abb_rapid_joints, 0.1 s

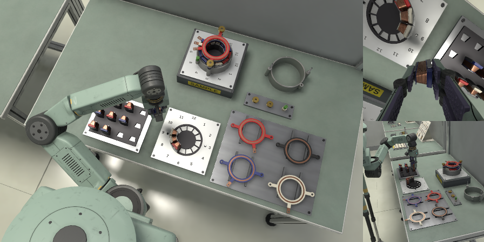R joints -69 108 62 119 60 104 91, 583 28 143, 1 1 -100, -51 86 0, 29. Torso joints 586. Base. Camera 243 -183 1193, 30 10 -95, 32 -95 0
MoveAbsJ [-69.3,108.3,61.5,119.0,59.8,104.2,91.3], vmax, fine, tool0;
g_MoveTo 29.1;
Set_torso [586.5];
Set_base [0.0,0.0,0.0];

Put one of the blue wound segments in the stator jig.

MoveAbsJ [-64.3,107.1,61.0,119.8,59.8,104.9,109.9], vmax, fine, tool0;
g_MoveTo 20.2;
